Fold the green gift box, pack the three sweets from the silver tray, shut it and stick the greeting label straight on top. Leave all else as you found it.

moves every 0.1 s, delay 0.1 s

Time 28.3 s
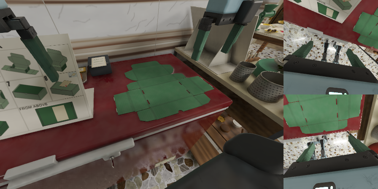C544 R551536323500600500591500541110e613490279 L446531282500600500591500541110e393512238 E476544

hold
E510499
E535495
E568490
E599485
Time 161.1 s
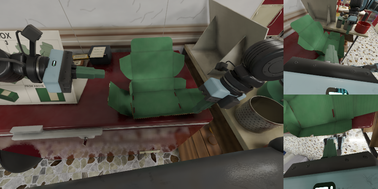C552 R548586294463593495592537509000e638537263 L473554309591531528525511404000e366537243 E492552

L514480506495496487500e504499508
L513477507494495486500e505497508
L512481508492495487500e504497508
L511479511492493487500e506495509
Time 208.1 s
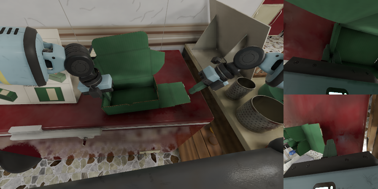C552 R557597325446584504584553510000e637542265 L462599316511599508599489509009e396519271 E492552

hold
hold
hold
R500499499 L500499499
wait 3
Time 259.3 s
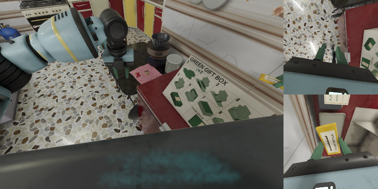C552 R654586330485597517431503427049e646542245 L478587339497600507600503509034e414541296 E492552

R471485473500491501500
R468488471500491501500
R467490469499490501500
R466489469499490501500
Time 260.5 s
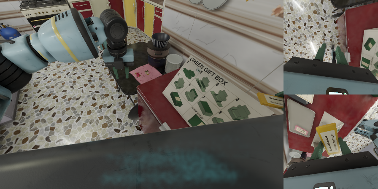C552 R614575292479598508468501405049e644539215 L478587340497600507600502509034e414541296 E492552

R494500493
R498500498
hold
R500500500
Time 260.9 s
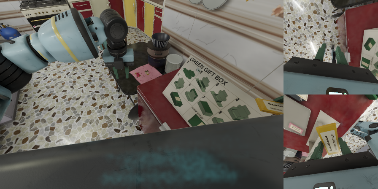C552 R612575289478597507471500404049e644539214 L478587339497600507600503509034e414541296 E492552

hold
B500500494
B500500483
B500500470
B500500459
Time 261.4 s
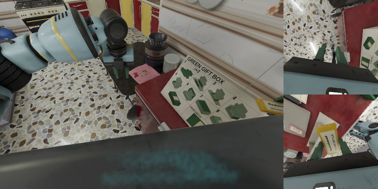C552 R612575289478597507471500404049e644539213 L478587339497600507600502509034e414541296 E492552

B500500449
B500500441
B500500434
B500500428
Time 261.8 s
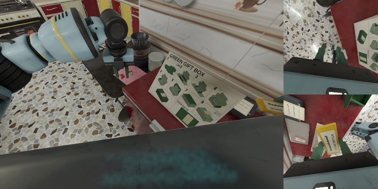C552 R612575289478597507471500404049e644539213 L478587339497600506600503509034e414541296 E492552

B500500425
B500500424
B500500425
B500500427
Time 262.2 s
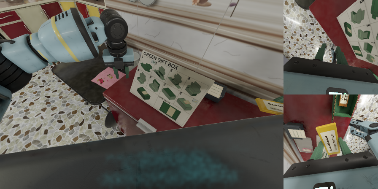C552 R612575289478597507471500404049e644539213 L478587339497600506600503509034e414541296 E492552

B500500431
B500500438
B500500447
B500500457
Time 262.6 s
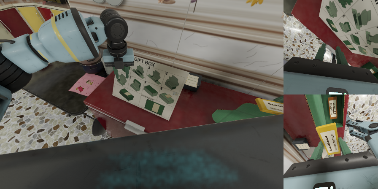C552 R612575289478597507471500404049e644539214 L478587340497600506600503509034e414541296 E492552

B500500468
B500500479
B500500490
hold
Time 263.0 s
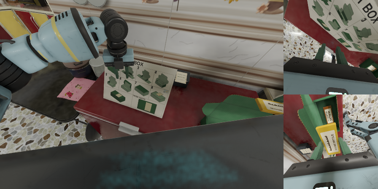C552 R612575290478597507471500404049e644539214 L478587339497600507600503509034e414541296 E492552

hold
R500510500
R500522500
R501533500
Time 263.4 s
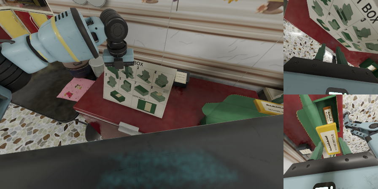C552 R612580290478597506471500404049e644539213 L478587339497600507600503509034e414541296 E492552

R501540499e499501495
R501545499e499502497
R501546499e500501500
R499546500e501500505
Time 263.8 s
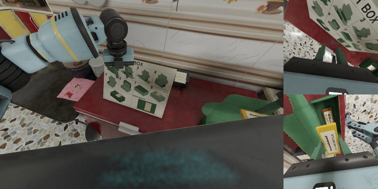C552 R612600289478597506471499404049e644539212 L478587339497600506600503509034e414542296 E492552

R498543501e502501508
R499545500e503502512
R500545500e503502513
R500546500e504504517
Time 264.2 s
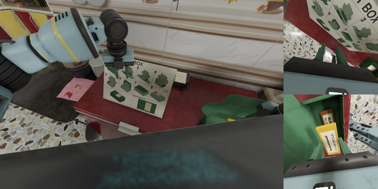C552 R611619290478597507471500404049e645540217 L478587340497600507600502509034e414541296 E492552

R500547499e504506520
R501541500
R501536499
R501527499
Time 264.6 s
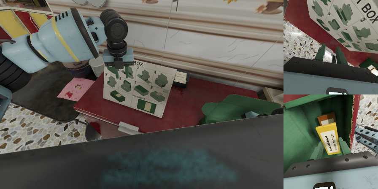C552 R611638290478597507471500404049e646542226 L478587340497600506600503509034e414542296 E492552

R501519499
R501509500
hold
hold
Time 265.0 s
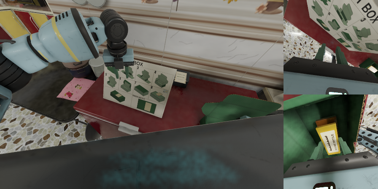C552 R612644289478597507471500404049e647543229 L478587340497600507600503509034e414541296 E492552

hold
R499500500
R499502500
R500505499
R501505499
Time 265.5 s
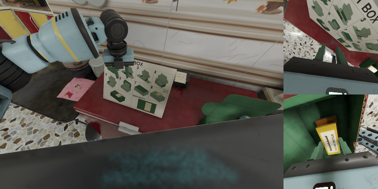C552 R612645289478597507471500404049e647543230 L478587340497600507600503509034e414541296 E492552

R500505499
R500505500
R500505500
R500505500
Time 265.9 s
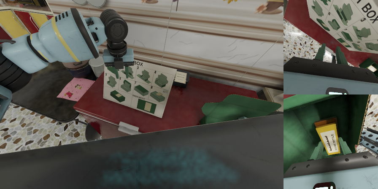C552 R612647289478597507471500404049e647544232 L478587340497600507600503509034e414541296 E492552

R500505500
R500505499
R500500500
R500499500
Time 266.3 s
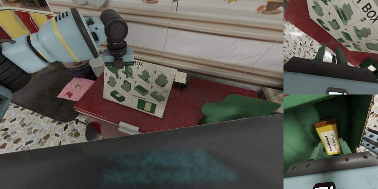C552 R612648289478597507471500404049e647544232 L478587340497600507600502509034e414541296 E492552

hold
hold
hold
hold
R500500500500501500514
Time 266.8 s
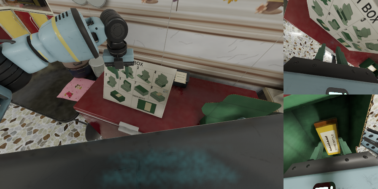C552 R612648289478597507471500404049e647544232 L478587340497600507600503509034e414541296 E492552

R500500499500501500513
hold
hold
R500497500
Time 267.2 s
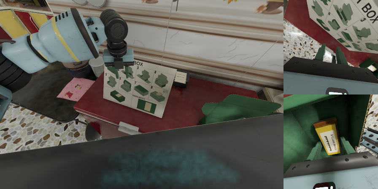C552 R612648289478597507470500405062e647544232 L478587340497600507600503509034e414541296 E492552

R500489500
R500478500
R500462500
R501450501
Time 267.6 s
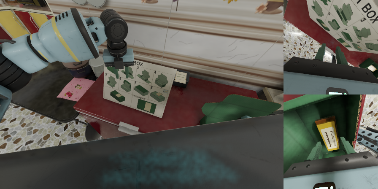C552 R612638289479597507470500405062e646541225 L478587340497600507600503509034e414541296 E492552

R500447500500499500500e495494471
R500447499500498500500e495496474
R499447500500498500500e496496480
R499446500500497500500e496497484
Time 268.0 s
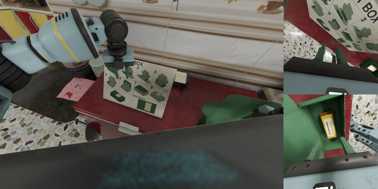C552 R612614289479597507472501404062e644538214 L478587340497600507600502509034e414541296 E492552

R498447500500497500500e497499489
R498446500500497500500e498500493
R499446500500497500500e500500497
R500450499500498500500e501500502
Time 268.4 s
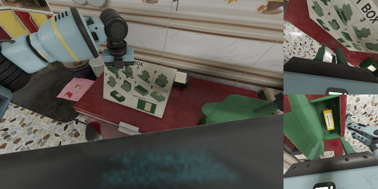C552 R611590289479598507476502403062e643538210 L478587340497600507600503509034e414541296 E492552

R500455500500498500500e502501505
R500466501500498501500
R500483502
hold
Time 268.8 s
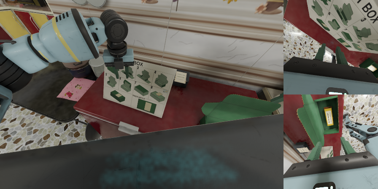C552 R612576289478597507478502402062e644538212 L478587340497600506600503509034e414542296 E492552

R500500500
hold
B500500501
B500500506
B500500514
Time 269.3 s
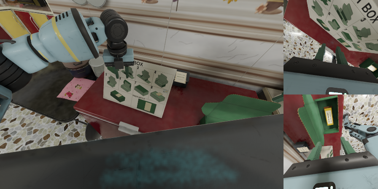C552 R611576289478597507478502402062e644538213 L478587340497600507600503509034e414541296 E492552

B500500524
B500500532
B500500540
B500500548
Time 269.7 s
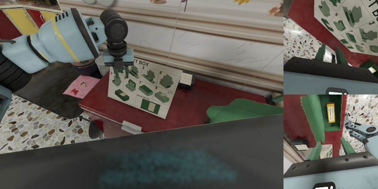C552 R611576289478597507478502402062e644538215 L478587340497600507600503509034e413541294 E492552

B500500556
B500500561
B500500567
B500500572
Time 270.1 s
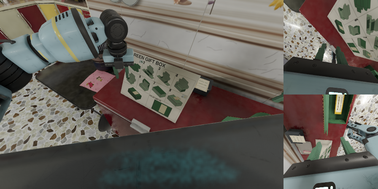C552 R611576289478597507478502402062e644538217 L478587340497600507600502509034e412541293 E492552

B500500575
B500500578
B500500581
B500500582
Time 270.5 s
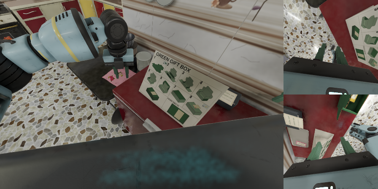C552 R611576289478597507478502402062e644538217 L478587340497600507600502509034e412541293 E492552

B500500580
B500500579
B500500578
B500500574
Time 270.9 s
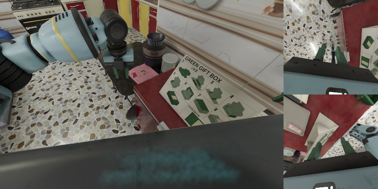C552 R611576289478597507478502402062e644538217 L478587340497600507600502509034e412541293 E492552

B500500570
B500500564
B500500559
B500500552
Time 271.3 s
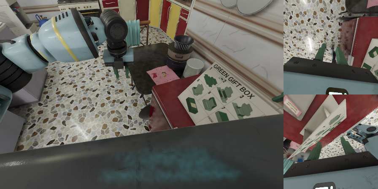C552 R611576289478597507478502402062e644538216 L478587340497600507600502509034e413541294 E492552

B500500545
B500500537
B500500529
B500500520
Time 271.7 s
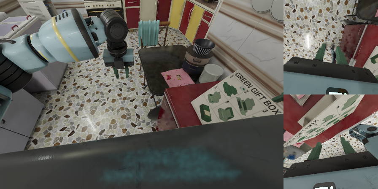C552 R611576289478597507478502402062e644538214 L478587340497600507600502509034e414541295 E492552

B500500511
hold
hold
hold
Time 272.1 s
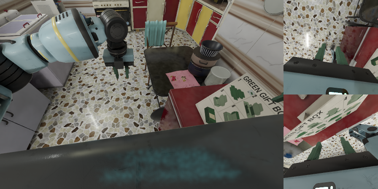C552 R611576289478597507478502402062e644538212 L478587340497600507600502509034e414541296 E492552

hold
hold
R510500502500499499500
R521500504500498499500
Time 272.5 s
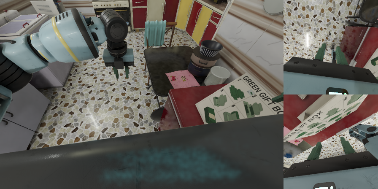C552 R613576289479597507479502402062e644538213 L478587340497600507600502509034e414541296 E492552

R534500506500497498500
R543500508500496497500
R547499510500495497500e502502508
R548500510500495497500e503504511
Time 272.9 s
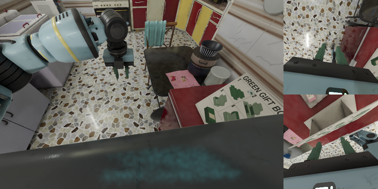C552 R630576292481598506485503401062e644538214 L478587340497600507600502509034e414541296 E492552

R546504510500496497500
R544509510500496497500
R541517511500497498500
R539522513501498498500
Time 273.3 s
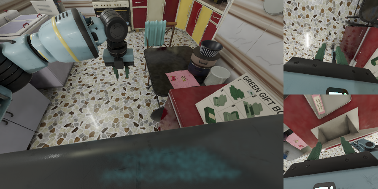C552 R650580297484599504491503400062e645538220 L478587340497600507600502509034e414541296 E492552

R537525514501498498500
R535527513500498498500
R531530512500498498500
R526534511
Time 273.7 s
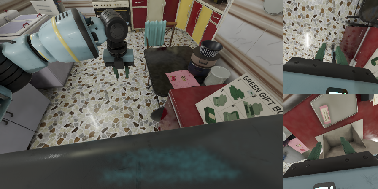C552 R665591302485599504494503400062e646539228 L478587340497600507600503509034e414541296 E492552

R519539508500499499500
R513543505
R509545503
R507545501e500508509
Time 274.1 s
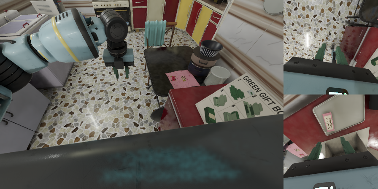C552 R671610305486599504495503400062e647541234 L478587340497600507600502509034e414541296 E492552

R506544500
R505543501
R504543499
R503538500
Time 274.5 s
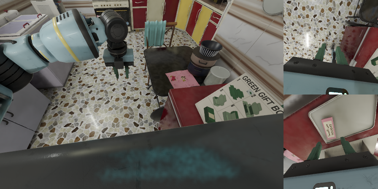C552 R673629305486599504495503400062e646545241 L478588341497600506600503509034e414542296 E492552

R502533500
R501528500
R500520501
R500513501
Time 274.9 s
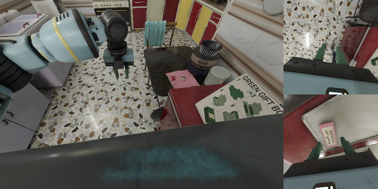C552 R674641305486599504495503400062e646548248 L478588341497600507600503509034e414542296 E492552

R500507500
hold
hold
hold
R500501501
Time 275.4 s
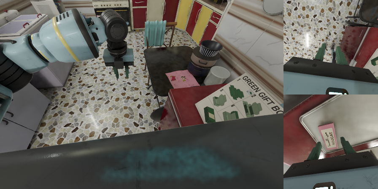C552 R674643305486599504495503400062e645548249 L478588341497600507600503509034e414542296 E492552

R499503501
R499505500
R499506500
R499506500
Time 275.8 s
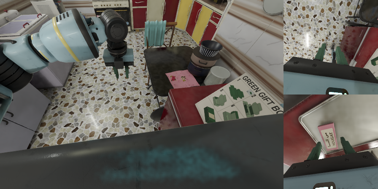C552 R674645306486599504495503400062e645549250 L478588341497600507600503509034e414542296 E492552

R500506501
R500506501
R500506501
R499505501
